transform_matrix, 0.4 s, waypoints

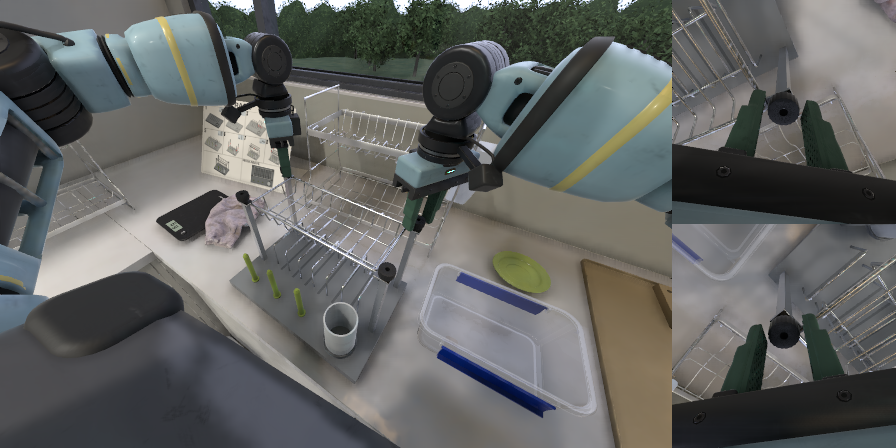R 499 38 1090, 0 0 -100, -79 61 0, 33. L 547 358 1089, 0 0 -100, 73 68 0, 33. Base. Head 26 43. Camera 171 37 1353, 65 33 -68, 45 -90 0
right matrix: -0.613 -0.790 -0.001 0.499 -0.790 0.613 -0.003 0.038 0.003 -0.001 -1.000 1.090; gripper: 0.033
left matrix: -0.679 0.734 0.004 0.547 0.734 0.679 -0.001 0.358 -0.003 0.002 -1.000 1.089; gripper: 0.033
base: 0.000 0.000 0.000
head: 0.462 0.752

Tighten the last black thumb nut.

right matrix: -0.556 -0.831 0.000 0.499 -0.831 0.556 -0.003 0.038 0.003 -0.001 -1.000 1.089; gripper: 0.000
left matrix: -0.729 0.684 0.004 0.546 0.684 0.729 0.000 0.358 -0.003 0.002 -1.000 1.089; gripper: 0.000
head: 0.472 0.752
